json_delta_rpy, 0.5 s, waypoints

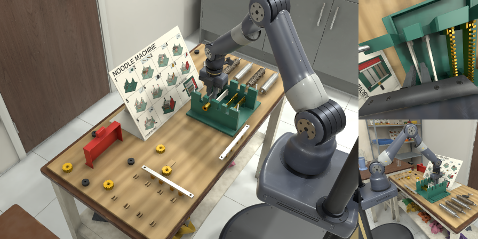R 500 -212 822, 0 0 -100, -100 10 0, 15. Base. Camera 46 876 1791, 35 -63 -69, -87 -50 1

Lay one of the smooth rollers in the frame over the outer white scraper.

{"arm": {"position": {"x": -3.8, "y": -6.2, "z": 73.0}, "rotation": {"roll": -0.1, "pitch": 0.0, "yaw": 0.0}}}
